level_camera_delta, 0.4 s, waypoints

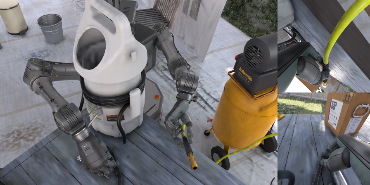R -96 832 431, 43 89 14, 29 1 -96, 0, tips 16 57 145, 26 62 149, 4 59 148, -15 61 144, -32 63 130. L 183 811 509, 30 22 -93, 85 -51 16, 5, tips 18 -40 147, 19 -71 149, 8 -53 75, -12 -51 66, -26 -49 61. Camera 1667, 0 72 69, 100 0 0

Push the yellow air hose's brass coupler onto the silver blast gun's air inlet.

R486494496503514503500t503496498i499505498m500510500r499516501l499515501 L501499500500500500495t506460481i507542477m500501501r500500500l501500500
